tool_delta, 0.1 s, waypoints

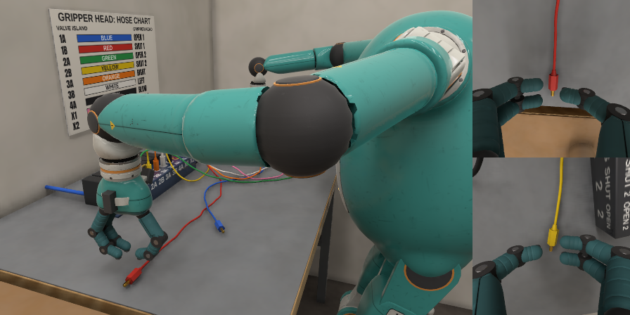R 78 351 1371, -1 100 1, -84 -1 55, 20, tips 0 -19 130, 12 18 131, -12 18 131. L -176 349 523, 0 100 2, 94 1 -33, 20, tips 0 19 130, 12 -18 131, -12 -18 131. Base. Camera 391, 0 32 95, 100 1 0

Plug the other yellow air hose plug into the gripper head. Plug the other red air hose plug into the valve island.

R502502513500500511499t500500500i500500500m500499500 L499503519500500500501t500500500i500500500m500500500 B500501500
